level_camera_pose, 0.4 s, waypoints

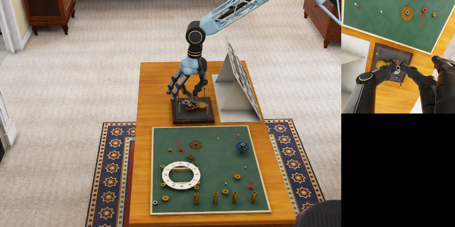R 83 1039 1517, -5 100 -6, -96 -6 -28, 9, tips 0 -18 176, 30 95 176, 0 15 178, -30 95 176. Camera 1205, -1 61 79, 100 1 0
R521760629495600494404494472009t500500500i500500500m500500500r500500500

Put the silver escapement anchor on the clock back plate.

R513761652495600495404493472000t500506498m500491497
